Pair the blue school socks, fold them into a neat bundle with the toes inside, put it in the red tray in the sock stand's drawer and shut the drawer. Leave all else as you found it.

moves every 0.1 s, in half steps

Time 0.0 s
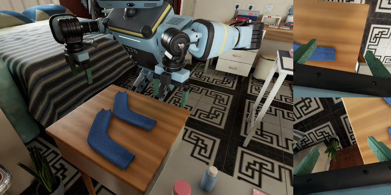C536 R428594415500600500576500435110e393557481 L522594374500600500576500435110e593543403

hold
E490502
E465507
E433512
E408517
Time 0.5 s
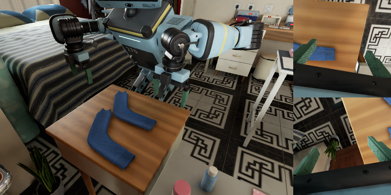C536 R428594415500600500576500435110e393557481 L522594374500600500576500435110e593543403

E401518
E417515
E448510
hold
hold
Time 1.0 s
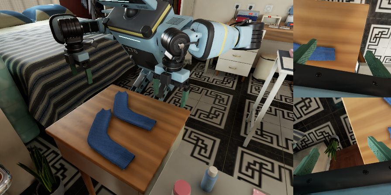C536 R428594415500600500576500435110e393557481 L522594374500600500576500435110e593543403

hold
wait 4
R498500501 L498500501
R496500502 L496500502 B500502500
R496500505 L496500505 B500503500
R494500506 L494500506 B500504500
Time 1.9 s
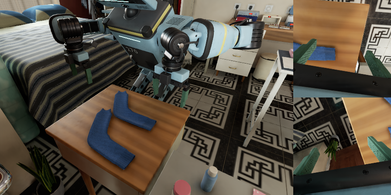C536 R428594415500600500576500435110e393557481 L521594374500600500576500435110e593542403

R492500507 L492500507 B500506500
R490500508 L490500508 B500507500
R490500510 L490502510 B500508500
R486500512 L488500511 B500508500
R484500513 L484498513 B500509500
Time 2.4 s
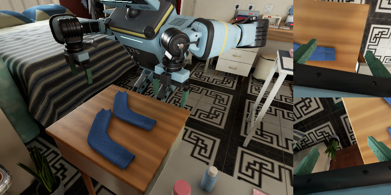C536 R428594415500600500576500435110e393557481 L522594374500600500576500435110e594539400

R484500513 L483500514 B500510500
R483500514 L483500514 B500512500
R483500514 L483500514 B500513500
R482500517 L482500517 B500513500
R480500518 L480500518 B500514500
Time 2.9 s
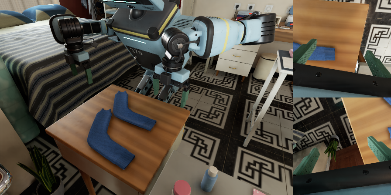C536 R428594415500600500576500435110e394558481 L521594374500600500576500435110e596535395

R477500520 L477500520 B500515500
R477500520 L477500520 B500515500
R477500520 L477500520 B500515500
R476500522 L476500522 B500516500
R475500521 L476500522 B500517500
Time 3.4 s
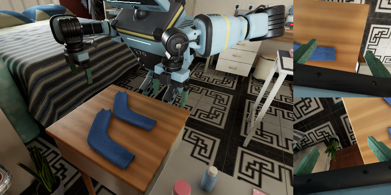C536 R428594415500600500576500435110e395558482 L521594374500600500576500435110e597529389

R477500520 L477500520 B500517500
R476500522 L477500520 B500517500
R474500523 L474500523 B500517500
R475500521 L474500523 B500517500
R475500521 L473500522 B500517500
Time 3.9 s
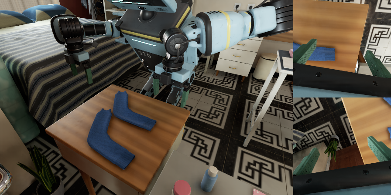C536 R428594415500600500576500435110e397559482 L522594374500600500576500435110e597523382

R474500523 L475500521 B500517500
R476500522 L475500521 B500516500
R475500521 L477500521 B500516500
R477500520 L477500520 B500516500
R477500520 L477500520 B500516500
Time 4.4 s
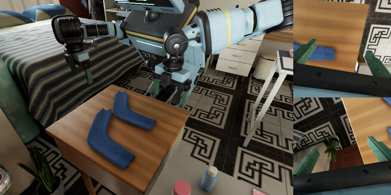C536 R428594415500600500576500435110e400560483 L522594374500600500576500435110e596518376

R478500519 L477500520 B500515500
R478500519 L478500519 B500514500
R478500519 L480500518 B500514500
R480500518 L482500517 B500513500
R483500514 L483500514 B500512500
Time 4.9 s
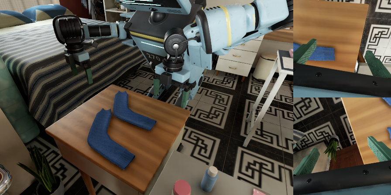C536 R428594415500600500576500435110e403561484 L522594374500600500576500435110e595515371

R483500514 L483500514 B500511500
R484500513 L483500514 B500510500
R486500512 L486500512 B500509500
R488500511 L488498511 B500508500
R490500510 L490500510 B500508500
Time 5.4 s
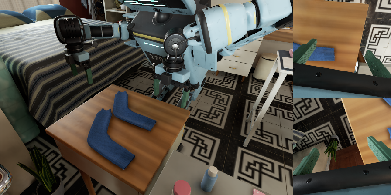C536 R428594414500600500576500435110e405561484 L522594374500600500576500435110e594512368

R490500508 L490500508 B500506500
R494500506 L494500506 B500505500
R494500506 L494500506 B500504500
hold
R498500501 L498500501 B500501500
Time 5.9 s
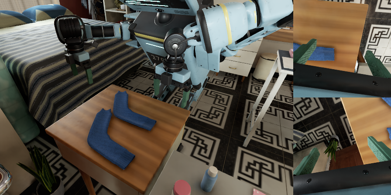C536 R428594414500600500576500435110e406561485 L522594374500600500576500435110e594512367

hold
hold
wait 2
L501498497
L503496494500498500500
L506494490499494503500
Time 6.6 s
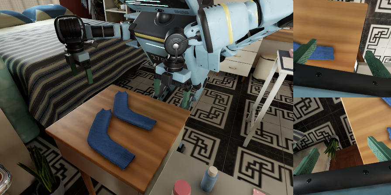C536 R428594414500600500576500435110e406561485 L522593373500600500577500436110e595512367

L508492486498492505500
L512490480498490505500e524498507
L514488476500488504500e528498510
L517486473498486505500e533502510
L520484471499486507500e540506510
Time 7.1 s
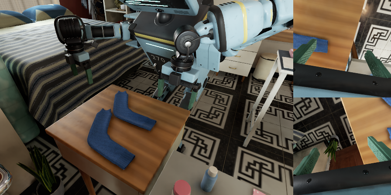C536 R428594414500600500576500435110e406561485 L526590367495600498583504445110e602512368

L523480467500484509500e545506512
L525480466500482512500e548510513
L527482467500480512500e551514513
L530482468502480512500e553520514
L532482467503480514500e555524513
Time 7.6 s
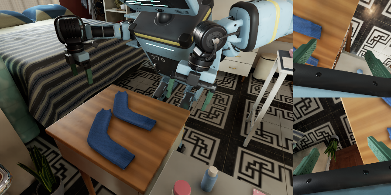C536 R428594414500600500576500435110e406561485 L534585358483599498591514460110e616516372

L532484467503480514500e555528513
L531488469504480516500e553534514
L529492473507480517500e555542513
L527494474509480520500e552548512
L524496478511482519500e549554510
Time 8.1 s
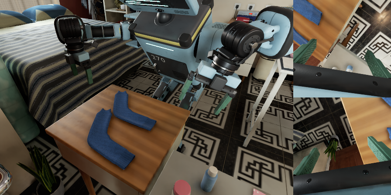C536 R428594414500600500576500435110e406561485 L541582351469595499593530477110e631526375

L520500482511484521500e544560506
L513504486513486520500e538564502
L503506489514488522500e529566498
L496510493514492522500e522572495
L486510496514494522500e513574491
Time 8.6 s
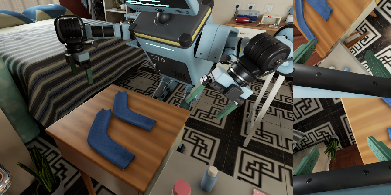C536 R428594414500600500576500435110e406561485 L543583347448585507585552494110e641544376

L479510503516498521500e503576485
L468508508516502521500e493574479
L458508511516504521500e484570475
L451508515515508519500e475568470
L445504521513512516500e464562467
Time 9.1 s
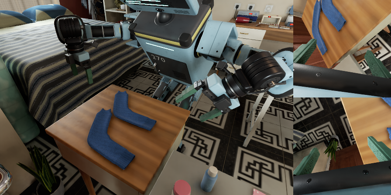C536 R428594414500600500576500435110e406561485 L533585350434572521574568500110e638564370

L443498524511514512500e456550465
L443500529509516509500e451542465
L446498530507518505500e447532465
L450498530503518501500e445520466
L455498529498520496500e443510467
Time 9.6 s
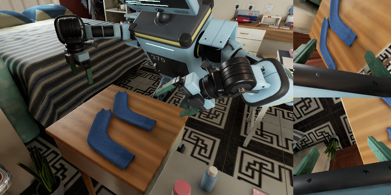C536 R428594414500600500576500435110e406561485 L518585357435567536570571493110e624575360

L461498528496522493500e442500468
L466498525494520489500e443490470
L470498521491520487500e443484472
L474498519487520484500e444478476
L477496517484518484500e446470480
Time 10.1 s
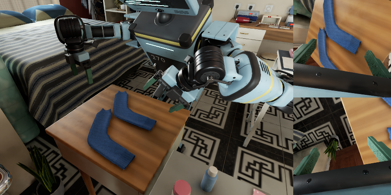C536 R428593414500600500576500435110e406561485 L509584364452577541575561473110e608572352

L481494515484516484500e449466482
L485496510483516482500e453464485
L488492507483514482500e452460487
L489490506481512483500e458456491
L492490502481510483500e460456494
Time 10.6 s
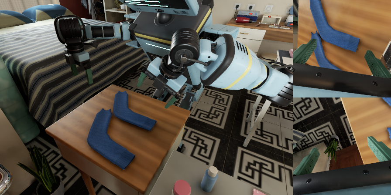C536 R428594414500600500576500435110e406561485 L506583366471590532579542455110e595561348

L496488500481510483500e462454498
L496486497480508484500e468456499
L498488496480506484500e469458501
L499486494482506485500e471458505
L499484494483504486500e476456506
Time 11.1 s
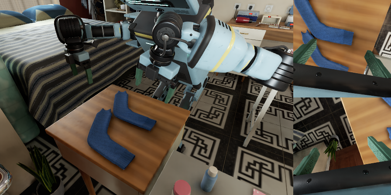C536 R428594414500600500576500435110e406561485 L505579365487598518580521444110e586549348

L502486495484502488500e481464506
L502484492484502488500e483466507
L502486492485502490500e483470507
L503488494488502491500e488474507
L503488494489502492500e490476508
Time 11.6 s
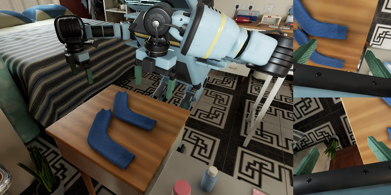C536 R428594414500600500576500435110e406561485 L506575363497600505580505441110e582541350

L502490495492500493500e494482506
L503492496494500497500e493486504
L501494497496500497500e497490504
hold
L500500500499500498500
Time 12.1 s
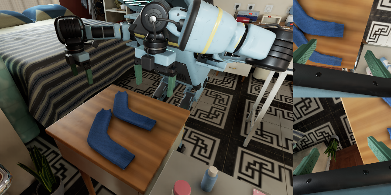C536 R428594414500600500576500435110e406562484 L506574362500600501580500441110e580537351

hold
hold
hold
R520502478500510500491e508478482 L481514469500500500489
R539502454500522500481e519460460 L463530440500500500478
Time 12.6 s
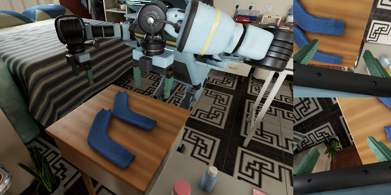C536 R431594411500600500573500431102e407560483 L503575358500600500580500440095e579537351

R545502446500526500500e524468448 L458540432
R543504449500526500487 L460538435498500501489
R539504454500526500500 L461536441
R537504455500526500491 L463532445499500503490
R535508456500526500500 L467536447
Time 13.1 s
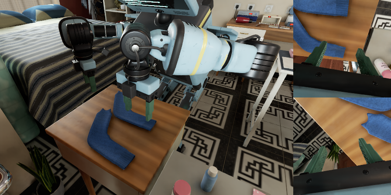C536 R442595398500600501553501415073e414556469 L493585342500600500580500441067e570543350

R534510458498524501491 L470536450500500500489
R532510462497524499500 L472534456e468512504
R529512466499526498491 L474534462498500501489e472510504
R526512468500526500500 L478534469
R526512468500526500490 L484534475
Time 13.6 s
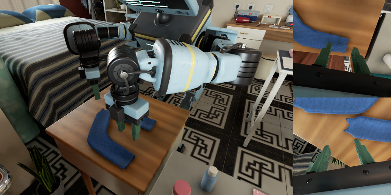C536 R450598388500600500531500405048e421556459 L486595331500600500580500440045e561548351

R523510471498524501500 L487532480
R522514474498524501500 L489534483500500500496
R519516476500520500500 L490532485
R516520480500516500495 L491532484
R515526482500516500500 L493530488
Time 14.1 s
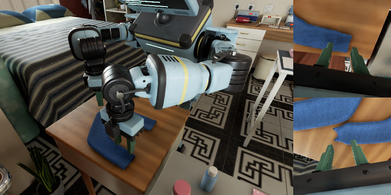C536 R456603382500600500512500401039e427558453 L484604327500600501580500441041e557552351

R515532485500516500496 L492530490498500501495
R513534486500514500500 L494530494
R509532488500514500500 L497528495
R505520493 L499518498
R502508499
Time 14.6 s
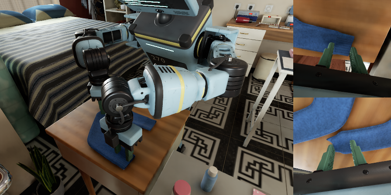C536 R458610379500600500501500400035e430562450 L483610325500600500580500441036e556556351

hold
R500500500
R499502498
R499510498 L500510500
R501518497 L498518501e496502500
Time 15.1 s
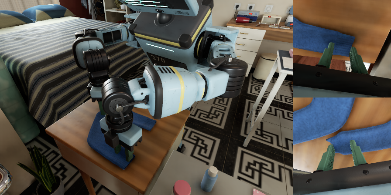C536 R458611378500600500501500400035e430562450 L483611326500600500580500441036e556557351

R501520497 L498522501
R501518497 L496518502
R501516497 L499518503
R501512497 L498514501
R500510500 L500510500
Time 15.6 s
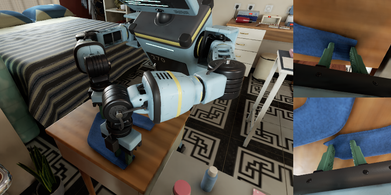C536 R458615378500600500501500400035e430564449 L482616326500600500580500441036e555558351

R500508500 L500508500
R500506500 L500510500
R500508500500500500500 L500512500
L500512500502500499500
R498510501 L500514500
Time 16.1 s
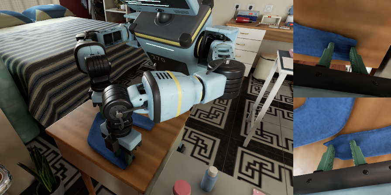C536 R458616378500600499501499400035e430565449 L482616326500600500581500441036e555558351

hold
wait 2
R500506500502500499497 L500510500502500499497
R500504500502500499493 L500508500502500499492
L500506500500500500504
hold
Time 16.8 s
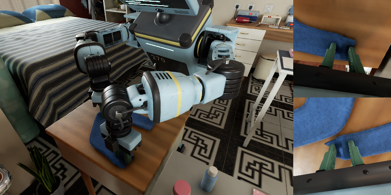C536 R458616378500600500501500400029e430565449 L482616326500600500581500441028e555558351

hold
R497504499
R497504499500500500497 L500508500502500499496
hold
hold
hold
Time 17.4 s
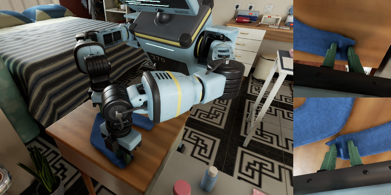C536 R458616378500600499501499400026e430565450 L482616326500600500581500441026e555558351

R500504500500500500496 L500506500500500500496
hold
hold
hold
R498504501502502499496 L500508500502500499496
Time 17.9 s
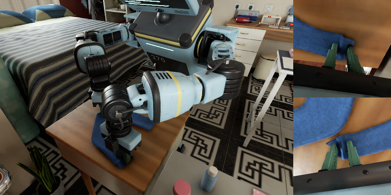C536 R458616378500600499501499400018e430565450 L482616326500600500581500441018e555558351

hold
hold
hold
R500504500501500502496 L500506500500500500496
hold
hold
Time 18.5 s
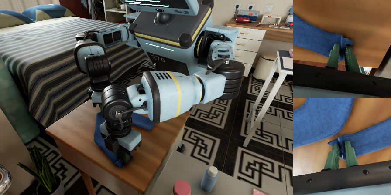C536 R458616378500600500501500400015e430565449 L482616326500600500581500441015e555558351

hold
R498504501500500500496 L500508500500500500496
hold
hold
hold
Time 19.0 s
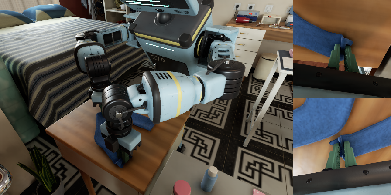C536 R458616378500600499501499400011e430565450 L482616326500600499581500441011e555558351

R500504500502500499497 L500506500502500499497
hold
hold
hold
R498504501500500500497 L500508500500500500497
hold
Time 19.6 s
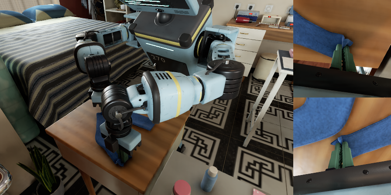C536 R458616378500600499501499400003e430565450 L482616326500600500581500441004e555558351

R500504500500500500503 L500506500500502500503
hold
hold
L500506500500500500495
hold
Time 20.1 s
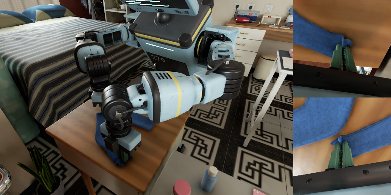C536 R458616378500600499501499400004e430565450 L482616326500600500580500440004e555558351

hold
hold
hold
hold
L500506500502500499500
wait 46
R498494496 L501498502
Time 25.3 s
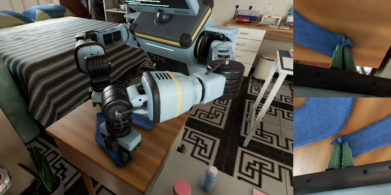C536 R458616378500600499501499400004e430565450 L482616326500600500580500441003e555558351

R499484494 L499488503
R501478493 L496480502
R502476495 L495476503
R501476497 L496476505
R501476497 L496476505
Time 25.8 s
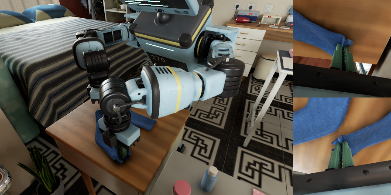C536 R458611376500600499501499400004e431562449 L481611326500600500580500441003e554556352

R501476497 L496476505
R500476500 L497474504
R501474502 L498472505e499480503
R502472504 L498472508500498500500
R504468507500498500500 L500470513
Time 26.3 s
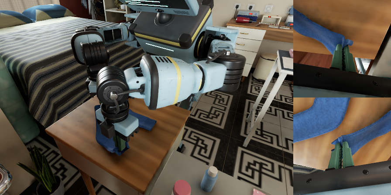C536 R459604376500600499501499400004e432558448 L480604328500600500581500441003e554552352

R505466509 L504468516
R507468512 L507468517
R506472515 L505472518500498500500
R506480515502498499500 L507480521
R506488515 L508488523
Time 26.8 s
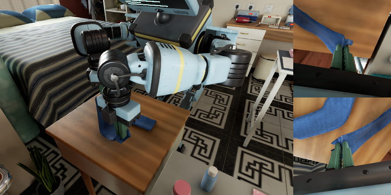C536 R460595380500600500502500400004e430554450 L482596333500600500581500442003e556549352

R509494516500498500500 L508494523500498500500
R508498519500498500500 L507498526
R507500521500496500500 L508500527502496499500
R506502524 L508500527e513492500
R507502526500496500500 L509500529500496500500
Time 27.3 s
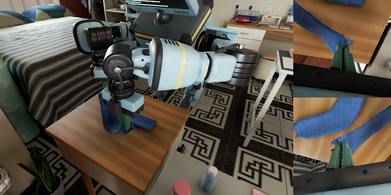C536 R462595385500600499505499400004e427554453 L484595339500600500583500444003e560548351

R506502528 L510500531
R507502530502496499500 L512502534500498500500
R506502531 L510502535502496499500
R508502535500496500500 L511502537
R507500537 L512502539500498500500
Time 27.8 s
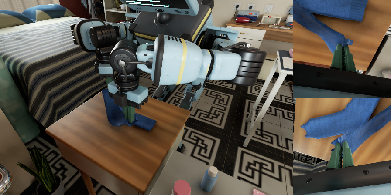C536 R464595393500600500508500400004e423555457 L487595348500600500585500447003e564547350

R508500539500498500500 L513502541500496500500
R507502542502496499500 L514502542
R506504545 L513502545500496500500e513492500
R507504542501496502500 L513502545
R505502527 L510500526
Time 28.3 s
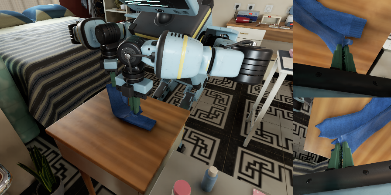C536 R466596405500600500511500401004e418556463 L491596361500600499586500449003e567546350

L505500509
hold
hold
hold
hold
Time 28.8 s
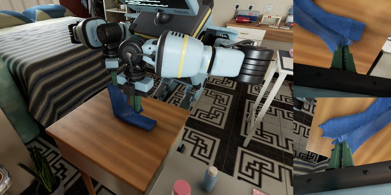C536 R466596406500600500512500401004e417556464 L491596362500600500586500449003e567546350

hold
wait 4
R501508502 L501510502
R502516504 L503518501
R504520503 L505520502
R505520502 L504518503
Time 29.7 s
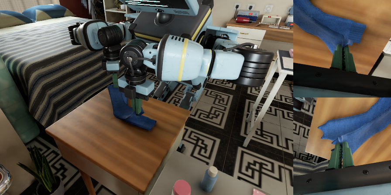C536 R467599407500600500512500401004e417558464 L492599363500600500586500449003e568547350

R506520503 L505518504
R506520503 L506520503
R507520505 L509520504
R510520506 L510520506
R510520506e498504501 L510520506
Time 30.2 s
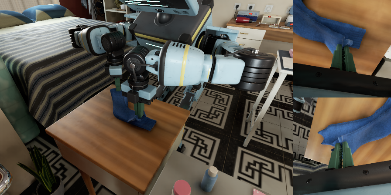C536 R469605408500600500512500401004e417561464 L494605364500600500586500449003e569550349

R510520506 L512520505
R510518506 L512520505e512504498
R510516506 L509518504e511502499
R507516505 L506516503e506502499
R506516503 L505516504
